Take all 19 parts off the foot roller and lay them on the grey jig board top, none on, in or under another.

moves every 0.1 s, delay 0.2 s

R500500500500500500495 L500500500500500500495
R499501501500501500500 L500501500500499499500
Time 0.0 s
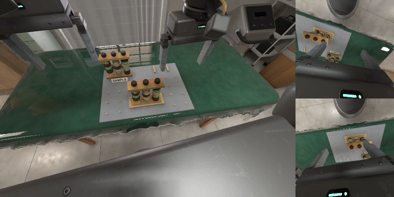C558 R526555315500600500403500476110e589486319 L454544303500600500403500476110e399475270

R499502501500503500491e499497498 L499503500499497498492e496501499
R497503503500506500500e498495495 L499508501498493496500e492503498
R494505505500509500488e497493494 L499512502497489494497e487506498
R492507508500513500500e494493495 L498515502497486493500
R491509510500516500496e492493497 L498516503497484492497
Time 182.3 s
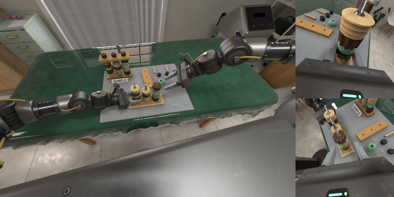C558 R522609342425566509511500599057e632548318 L488634339583541536540500408045e376585286

R484507502
R485506503
R485506503
R487505502
R490504501
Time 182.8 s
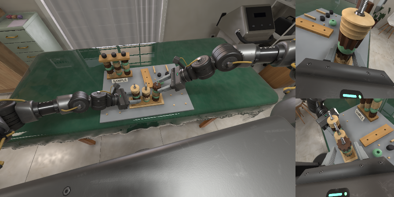C558 R515612341424565509512500599057e627550323 L488634338583541536540500408045e376585286

R495503501
hold
hold
hold
R500500500500500500497
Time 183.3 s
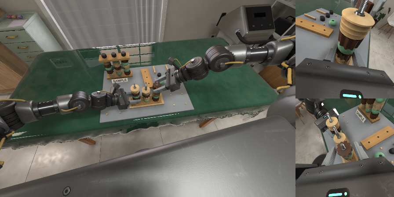C558 R510613342424564509512500599057e623551326 L488634338583541536540500408045e376585286

R500500500500500500497
hold
R500500501500500500497
hold
R500500501500500500497
R500500500
R500500500500500500497
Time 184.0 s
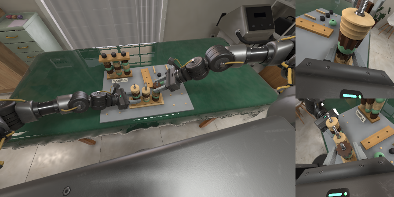C558 R510613342424564509512500599051e623551326 L488634338583541536540500408045e376585286

hold
R500500500500500500497
hold
R500500501500500500497
R500498501500500500497
R500493500500500500497
R499487500500500500497
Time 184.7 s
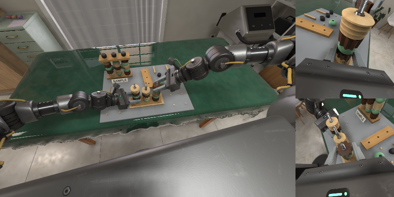C558 R510613342424564509511500599046e623551326 L488634338583541536540500408045e376585286

R499483500500500500497e500486499
R499480500500500500497
R500478500500500500497
R500478500500500500497
R500478501499500500497
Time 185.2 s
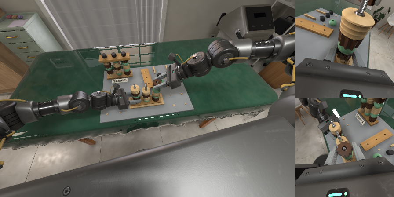C558 R510606341424564509512499599046e623545326 L488635338583541536540500408045e376585286

R504481506500500500497
R511485514500499500497
R519493522500498500497
R524500529
R527505533500498500500
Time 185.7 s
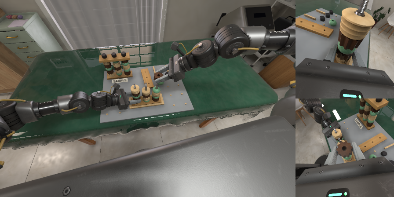C558 R512597344424565509511500599046e625541324 L488634338583541536540500408045e377585286

R528506534500498500500
R528509534500498500500e505500495
R527512533500498500500
R526516530500498500500
R524523527500498499500
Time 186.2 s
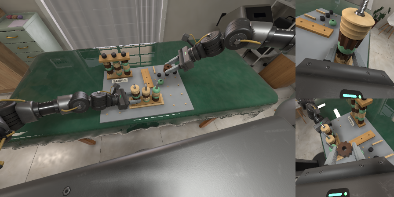C558 R527598362424564505507500600046e630541320 L488634338583541536540500408045e376585286

R520530523
R515535521500499500500
R512539517
R510541513
R509540511501500500497
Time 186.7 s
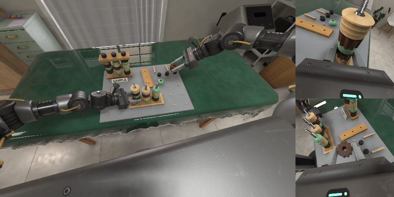C558 R537610373424564503504500600046e628546322 L488634338583541536540500408045e376585286

R507536510501500500497
R505532507500500500497
R503528504
R502523502
R501518501
